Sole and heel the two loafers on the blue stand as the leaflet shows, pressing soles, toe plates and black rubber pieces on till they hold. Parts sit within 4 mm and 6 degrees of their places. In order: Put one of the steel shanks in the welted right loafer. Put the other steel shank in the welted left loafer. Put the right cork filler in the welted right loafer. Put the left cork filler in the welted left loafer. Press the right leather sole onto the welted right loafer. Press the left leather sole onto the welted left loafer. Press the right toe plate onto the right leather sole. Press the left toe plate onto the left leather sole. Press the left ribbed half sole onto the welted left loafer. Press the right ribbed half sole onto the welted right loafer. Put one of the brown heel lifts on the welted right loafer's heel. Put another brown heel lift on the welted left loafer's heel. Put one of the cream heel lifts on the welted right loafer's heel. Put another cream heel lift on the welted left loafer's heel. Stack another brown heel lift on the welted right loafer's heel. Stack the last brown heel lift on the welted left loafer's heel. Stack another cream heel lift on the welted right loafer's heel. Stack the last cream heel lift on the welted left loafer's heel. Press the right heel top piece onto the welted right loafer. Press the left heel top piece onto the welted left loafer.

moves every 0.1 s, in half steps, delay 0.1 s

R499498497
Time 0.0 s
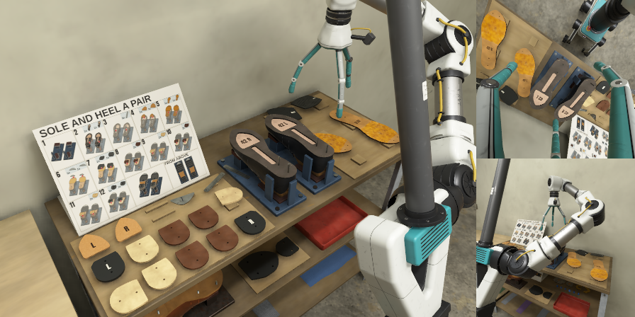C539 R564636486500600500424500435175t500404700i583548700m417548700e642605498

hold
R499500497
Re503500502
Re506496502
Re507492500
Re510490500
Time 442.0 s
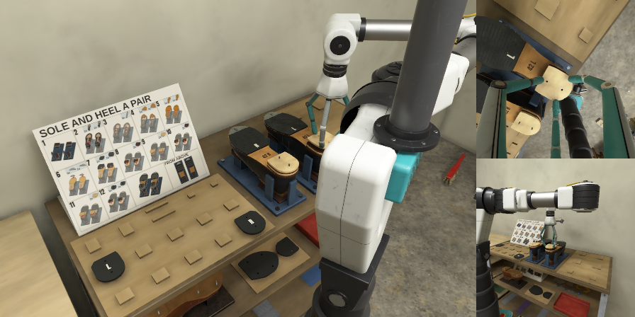C539 R566667480502600501564500423060t500465698i533519699m468519699e653590474

R499510498
R499510496
R499510496
hold
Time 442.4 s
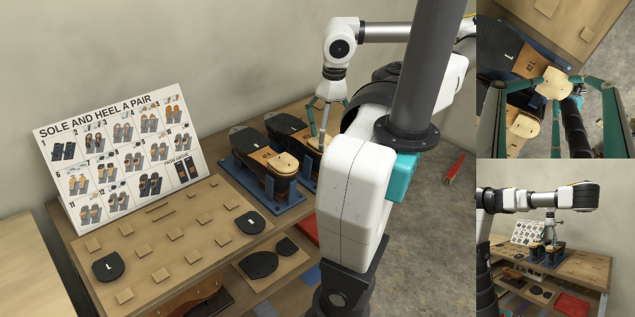C539 R566669480502600501564500423060t500465698i533519699m468519699e653590475

hold
R499500498
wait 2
Rt500513498i480489495m519488495
Rt500504500i491495498m508495498
Rt500493501i503502500m496502500
Rt500489501i507505500m492505500
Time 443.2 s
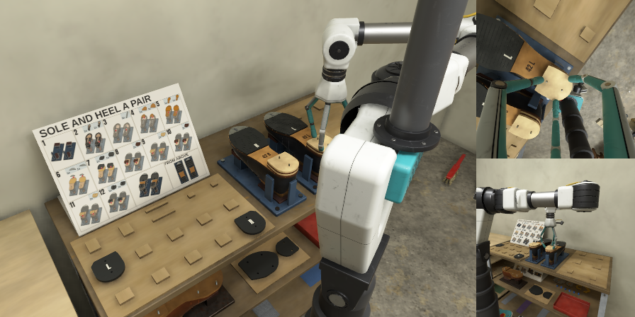C539 R566670480502600501564500423060t500465699i533518699m468518699e653590475

Rt500488501i509506500m490506501
Rm491505501
Rt500499500i502501500m498501500
hold
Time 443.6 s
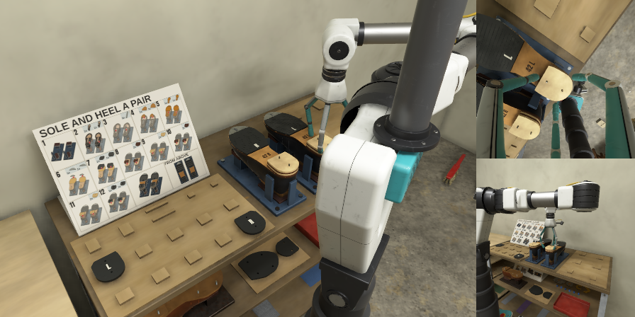C539 R566670480501600501564500423082t500453700i541524699m459524700e653590475

R500496497t500501500i499499500
Rm501499500
hold
R499496496
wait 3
R487480487t500496500i504502500m496502500
R473466473
R444466448
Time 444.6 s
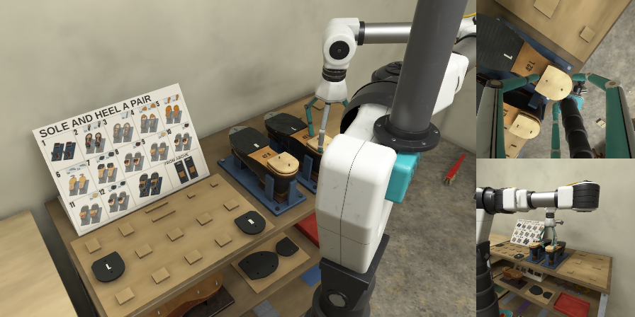C539 R565668479501600501564500423084t500451700i542524699m458524699e652590476

R420476423500502500500i501501500
R401486405
R392488397498504501500
R391488393e318522604
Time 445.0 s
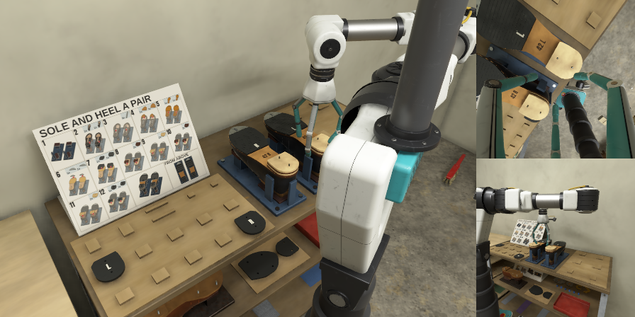C539 R554664468501600502563500423088t500450699i544525699m456525699e638592489

R391488393
R391496393500502500500
R393512393498504501500
R401540400
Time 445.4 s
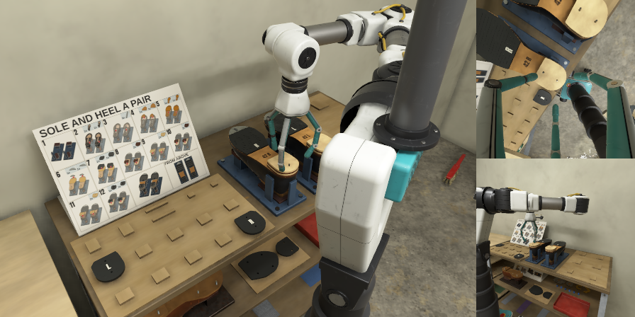C539 R532663448501600501562500421088t500450699i544525699m456525699e591597507

R413564411
R431582427498502501500
R446590443e418550486
R465584462
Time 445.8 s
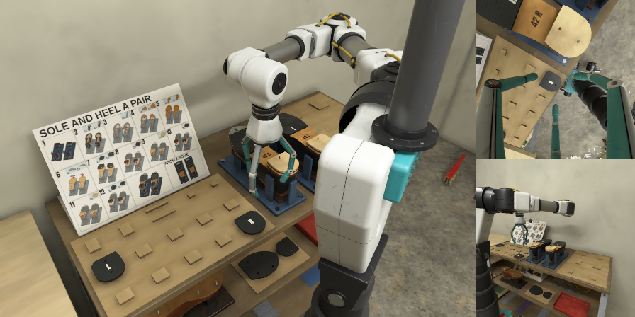C539 R517674434502600501560499420088t500450699i544525699m456525699e564606506

R477572474
R490546485
R495524491
hold
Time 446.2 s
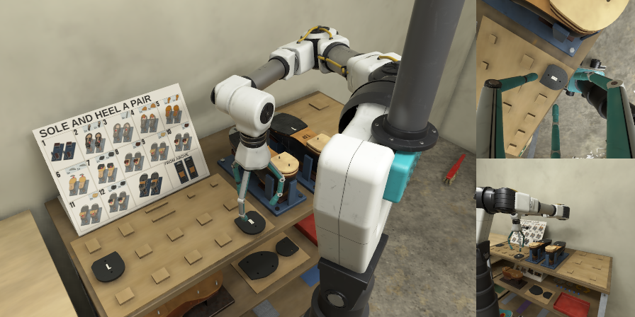C539 R514686430501600500560499420088t500450699i544525699m456525699e560610504

hold
hold
R500520497
R502542499
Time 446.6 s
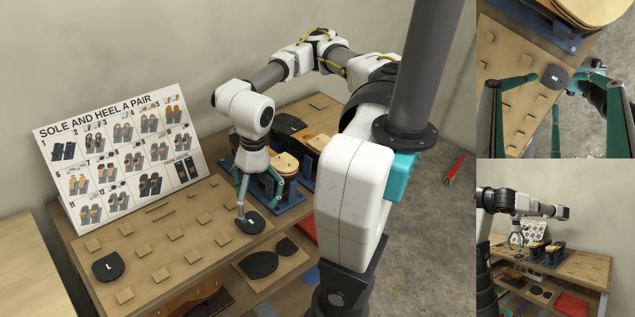C539 R513687430501600500560500420088t500450699i544525699m456525699e560611504

R503560498
R503562498
R503556498
R500544497
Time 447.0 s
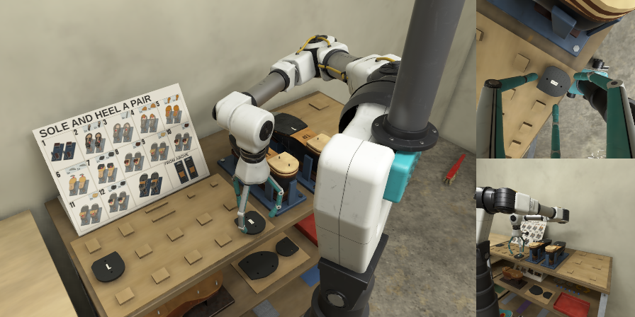C539 R514697430501600500560499420088t500450699i544525699m456525699e561616504

R500526497
R500512497
hold
hold
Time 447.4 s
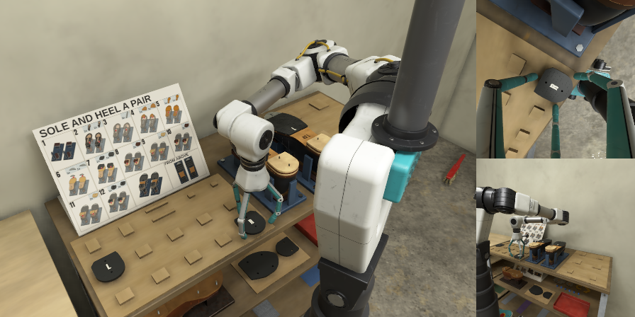C539 R514702430501600500560500420088t500450699i544525699m456525699e561619503

hold
Rt500505500i495497500m505498500
hold
Rt500505500m504498500
Rt500505500i496498500m504497500
Rt500505500i496498500m504497500
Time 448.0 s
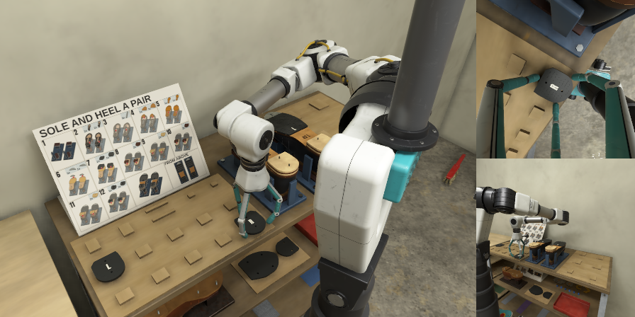C539 R514702430501600500560500420078t500455699i539523699m461523699e562619503

Rt500505500i496498500m504497500
Rt500501500i499500500m501500500
Rt500507499i491494499m509495499
Rt500514498i482489497m518490497
Rt500519496i476485495m524486495
hold
Rm523486494
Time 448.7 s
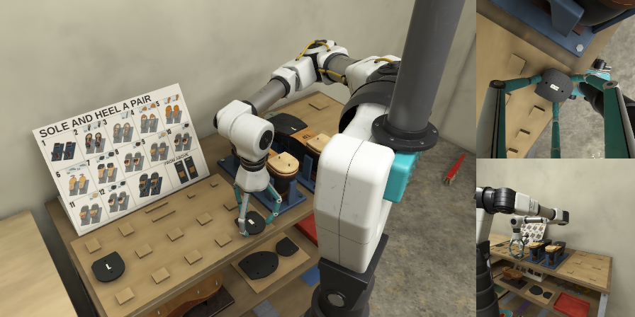C539 R514702430501600500560500420070t500460699i536521699m464521699e562619503

hold
hold
R502474499
R502446499e505468509
R504410502e507450512
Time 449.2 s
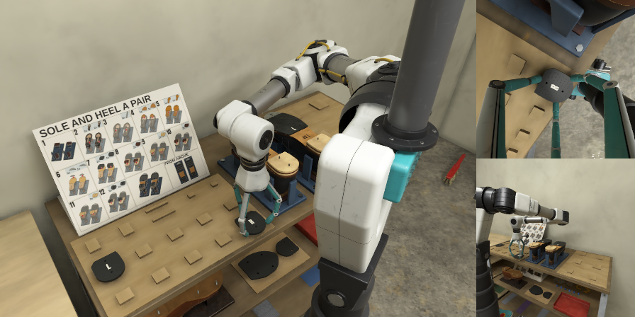C539 R514701430501600500560500420069t500460699i536521699m465521699e562618503

R507388505502502499500e510440515
R511372511e520434515
R520368520e534430514
R535380539500500497500
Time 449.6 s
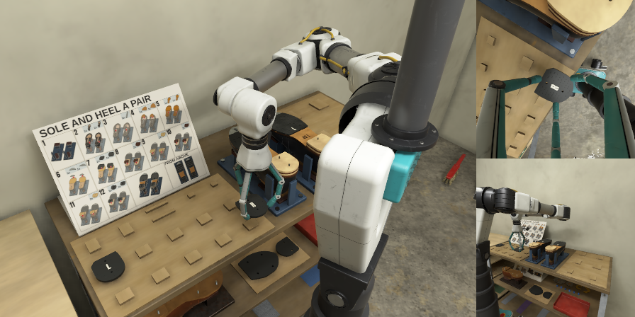C539 R515681432501600501560500420069t500460699i536521699m465521699e563606506

R553400558
R568432577502500496500
R575458586i476487495
R572478583
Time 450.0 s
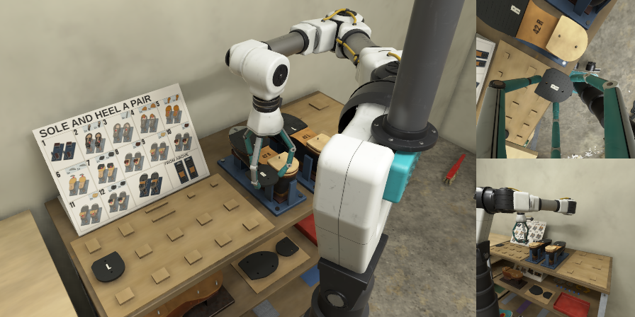C539 R522666441501600501560500420069t500460699i536521699m465521699e578599508

R564490572
R547504554
R531512537
R518514519
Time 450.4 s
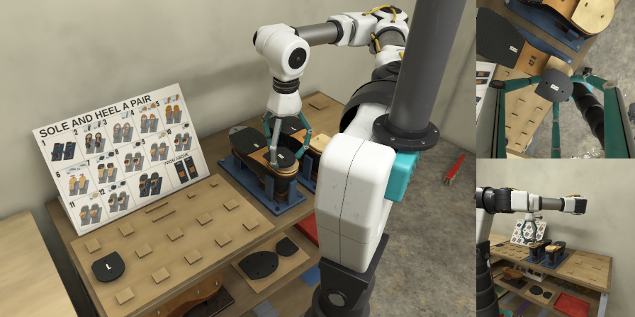C539 R534664454502600501560499420069t500460699i536522699m464521699e603597505

hold
R503502500502500499500
hold
Ri477485494
